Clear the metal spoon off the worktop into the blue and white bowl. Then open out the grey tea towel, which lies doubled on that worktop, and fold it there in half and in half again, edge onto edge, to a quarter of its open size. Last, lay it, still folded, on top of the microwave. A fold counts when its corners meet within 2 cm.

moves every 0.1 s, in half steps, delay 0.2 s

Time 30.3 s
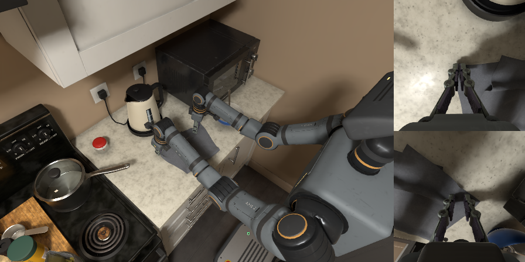C551 R510723433493600503535500594020e581676386 L466721396481597517563499577002e532677326

R522504491 L489482436495460491500
R522504491 L489488433495460491500
R520504491 L490490430495458491500
R522504491 L491492428495458491500
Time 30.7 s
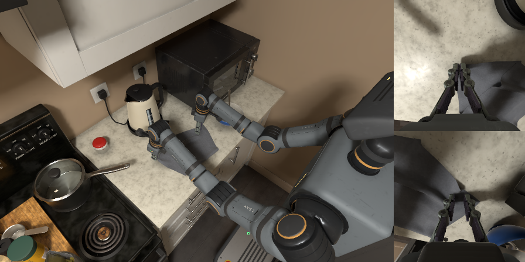C551 R513723432493600503535500594020e583679384 L464718387482598513546497589002e530679323

R522504491 L491494428494460489500
R523504492 L491494428494460489500
R521504493 L492496430493460490500
R521504493 L492496434494462492500
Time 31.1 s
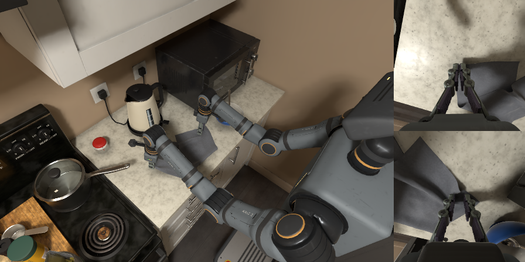C551 R516723431493600503535500594020e585681383 L462717374485599506521497598002e529682318

R520504494 L495496444494468494500
R517504493 L498496462497478495500
L500496479
hold
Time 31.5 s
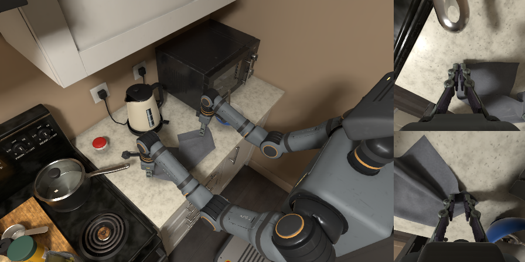C551 R519723430493600503535500594020e587684381 L460716364489599501500499600002e526683313

hold
hold
hold
R489484497500498500500
R475468495500496500500
